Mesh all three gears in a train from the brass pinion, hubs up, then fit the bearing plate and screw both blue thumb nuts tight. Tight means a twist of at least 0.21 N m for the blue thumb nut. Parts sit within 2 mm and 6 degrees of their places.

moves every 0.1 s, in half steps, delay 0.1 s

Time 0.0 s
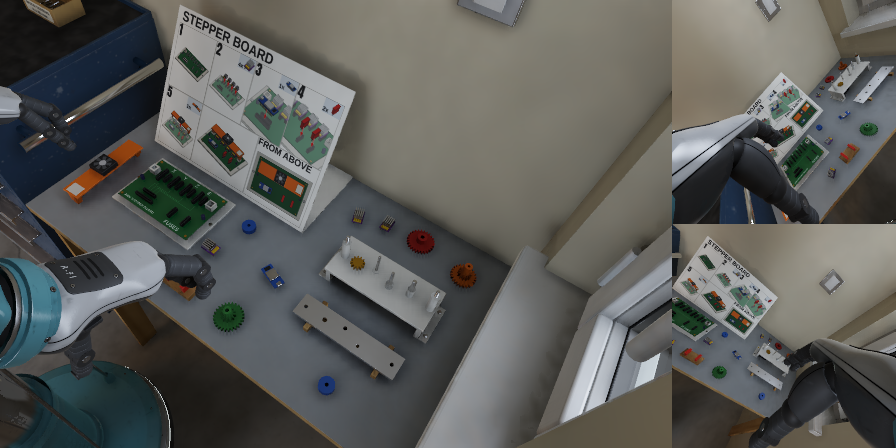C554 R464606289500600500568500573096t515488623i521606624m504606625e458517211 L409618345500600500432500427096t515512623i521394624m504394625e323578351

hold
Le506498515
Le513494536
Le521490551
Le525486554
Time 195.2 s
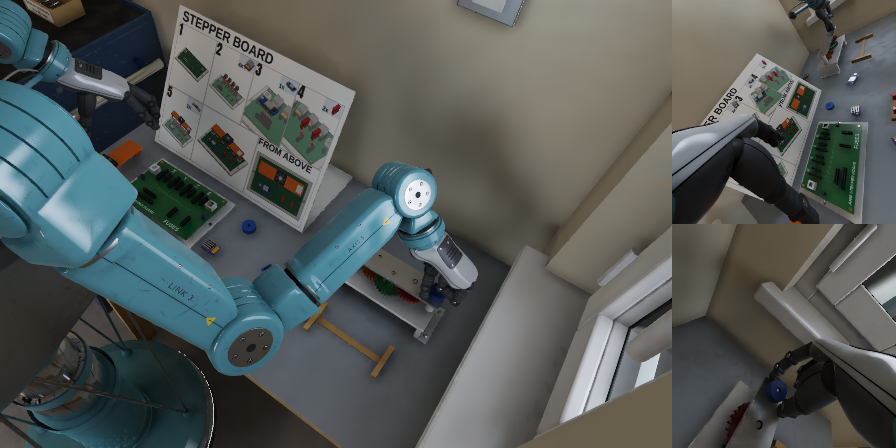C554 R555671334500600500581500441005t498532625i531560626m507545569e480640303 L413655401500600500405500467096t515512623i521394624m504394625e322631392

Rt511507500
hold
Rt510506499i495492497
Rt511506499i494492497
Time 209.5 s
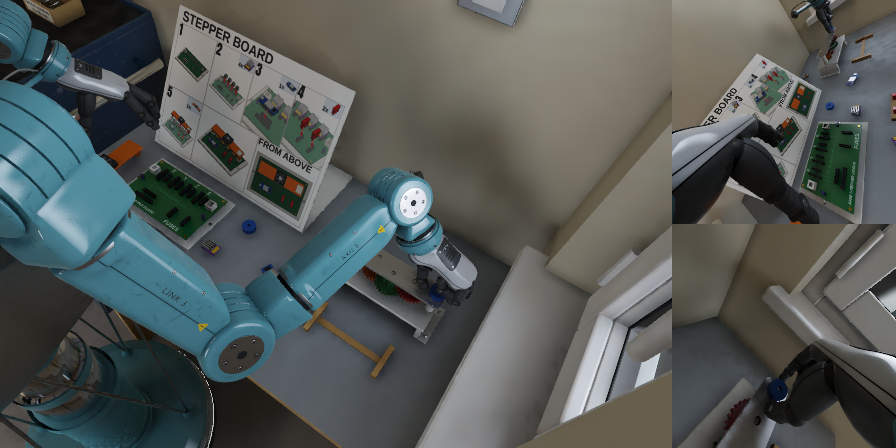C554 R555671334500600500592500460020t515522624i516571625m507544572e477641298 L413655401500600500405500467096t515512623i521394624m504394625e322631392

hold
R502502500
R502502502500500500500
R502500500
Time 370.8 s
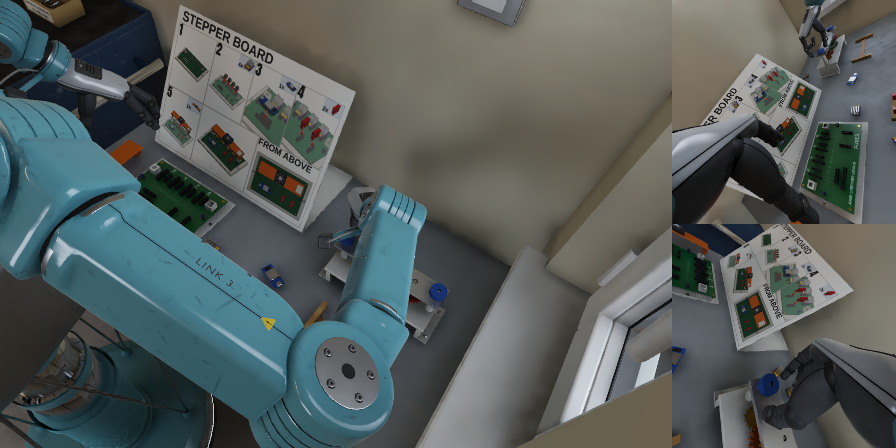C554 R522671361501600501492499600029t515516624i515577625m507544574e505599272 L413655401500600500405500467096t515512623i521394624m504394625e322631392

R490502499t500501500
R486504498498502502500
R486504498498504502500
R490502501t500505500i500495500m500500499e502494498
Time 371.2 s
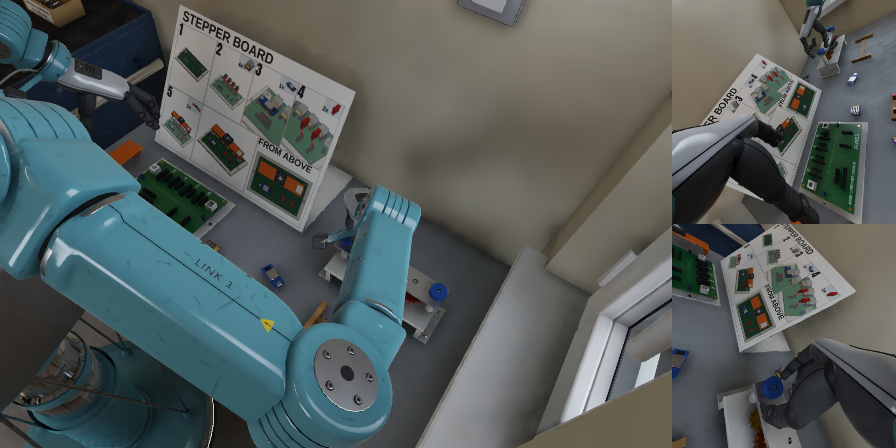C554 R519671360500600500493500600028t515517624i515577625m507544574e505600272 L413655401500600500405500467096t515512623i521394624m504394625e322631392

R492500499t501511499i501489499m500500497
Rt502517497i502483497
R498502500t500497500i499503500m500500501
Rt500492501i499509501
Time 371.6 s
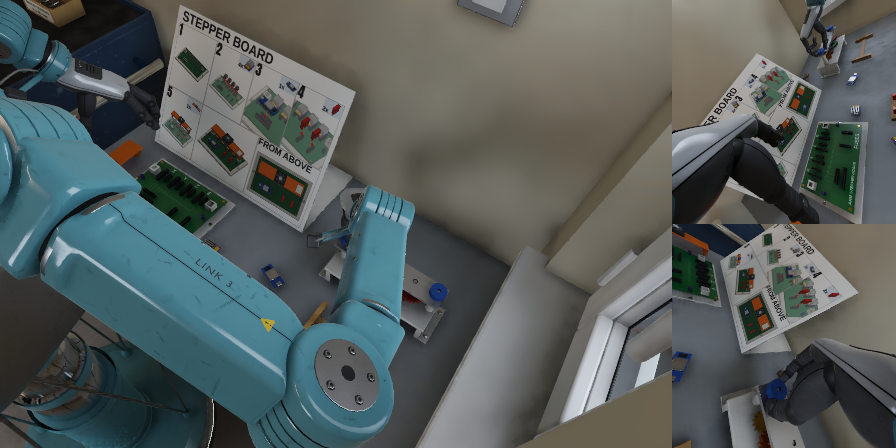C554 R518671360500600500493500600015t515526623i516567624m507544572e505599272 L413655401500600500405500467096t515512623i521394624m504394625e322631392

Rt500493501i499508501
Rt500496501
Rt500502500i500498500
R500502498500502500500t500503500
Rt500509499i500493499m500500498
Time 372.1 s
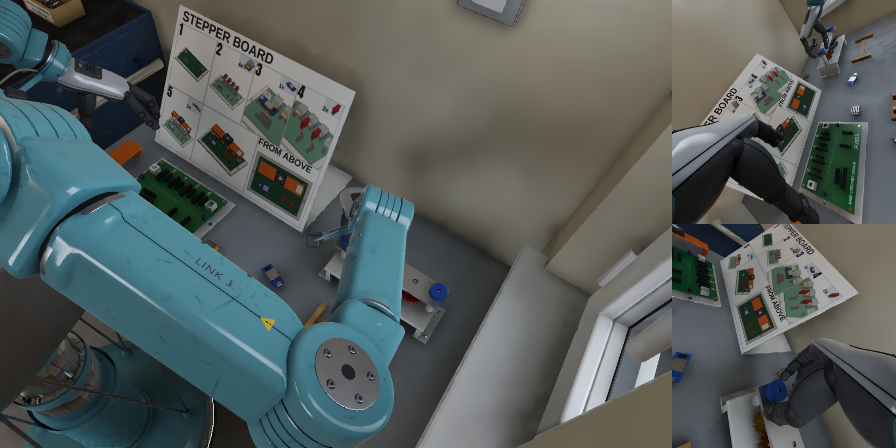C554 R518671360500600500493500600024t515520624i515574625m507544574e505599272 L413655401500600500405500467096t515512623i521394624m504394625e322631392

Rt501515497i501487497m500500497
Rt501517496i501485496m500500497
Rt501514496i501489497m500500497
Rt501514497i502489498m500500497
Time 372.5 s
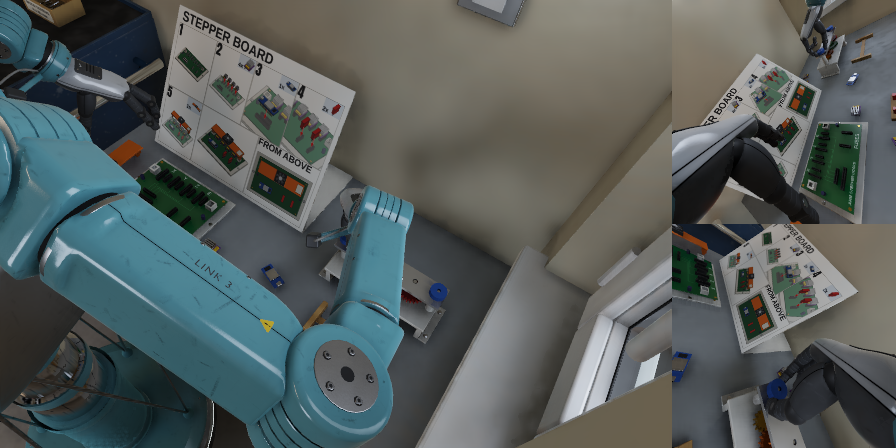C554 R518671360500600500494500600012t515528623i515566624m507544571e505599271 L413655401500600500405500467096t515512623i521394624m504394625e322631392

Rm500500497
Rt502515496i502488497m500500497
R498502502t502516496i502488497m500500497
Rm500500497
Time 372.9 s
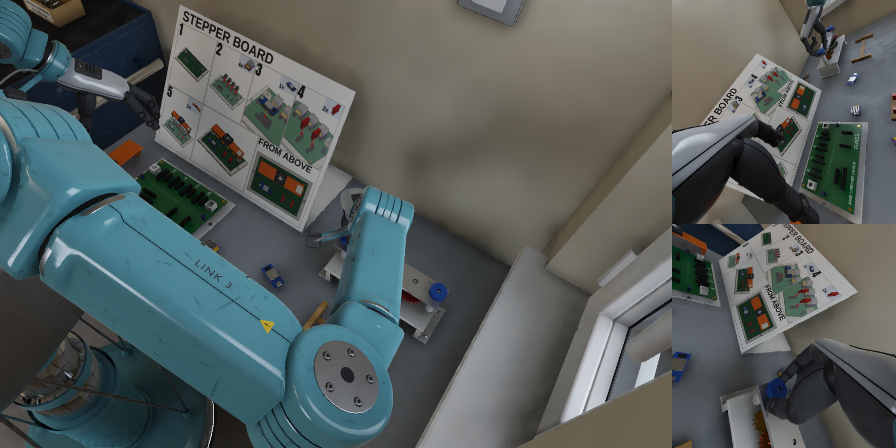C554 R519671360500600500494500600012t515528624i516565624m507544567e505599271 L413655401500600500405500467096t515512623i521394624m504394625e322631392

hold
Rm500501497
hold
hold
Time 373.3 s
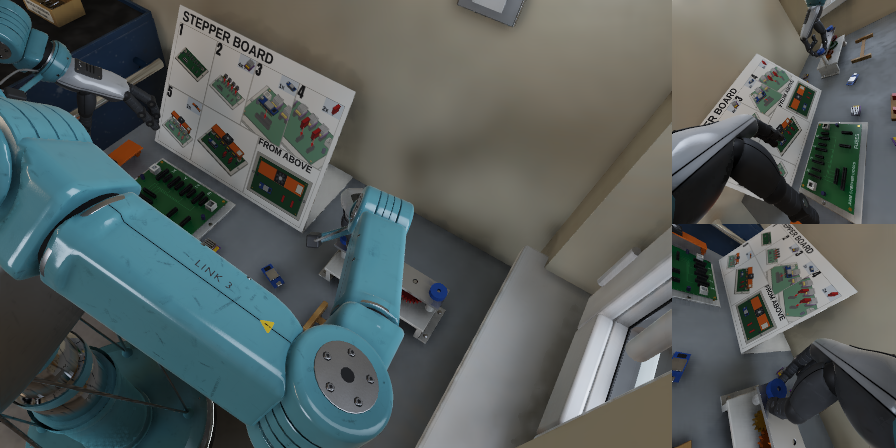C554 R519671360501600500494500600012t515528624i516565625m507545563e505599271 L413655401500600500405500467096t515512623i521394624m504394625e322631392

R498500500
R498498500
hold
R498498502500504502500
R498498502500506502500
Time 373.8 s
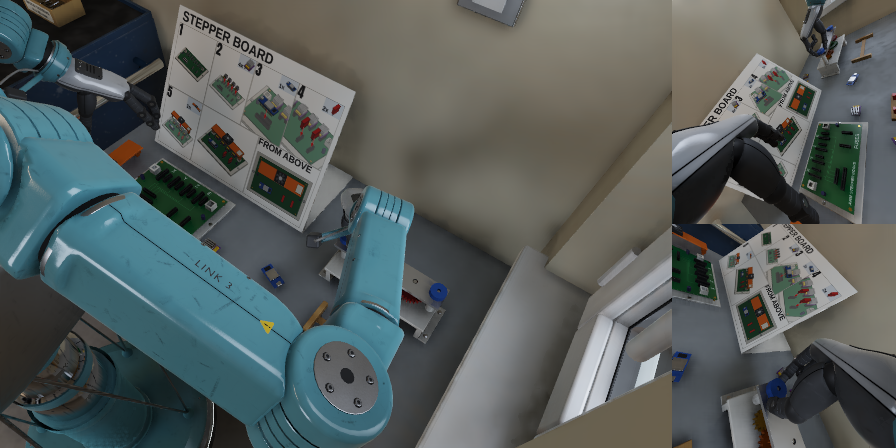C554 R519671360500600500495500600012t515528624i516566625m507545563e505599271 L413655401500600500405500467096t515512623i521394624m504394625e322631392

R498498502500508500500
R498498502500510500500
R498498502500512500500
R498498502500512500500
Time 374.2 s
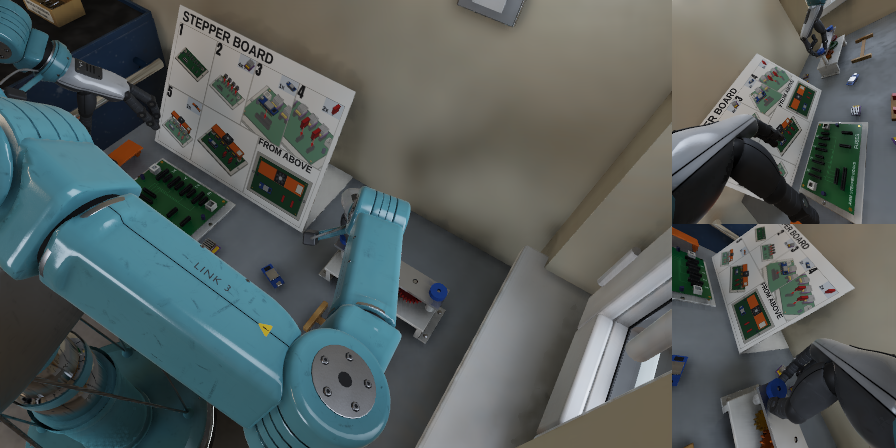C554 R518671360500600499501501600012t514528624i516566625m507545563e504600270 L413655401500600500405500467096t515512623i521394624m504394625e322631392

R500498502502512500500
R500500502502512500500
R500500502500510500500t506515496i501487496
R500498502500510500500
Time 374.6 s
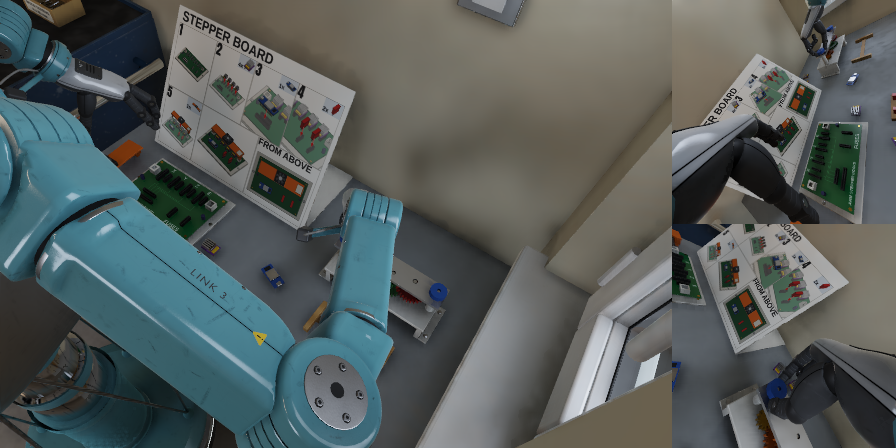C554 R518671360500600500510500600012t513528624i517565625m507545563e502602269 L413655401500600500405500467096t515512623i521394624m504394625e322631392

R500498502500510500500
R500498502500510498500
R500500502500510498500
R500500502500510500500
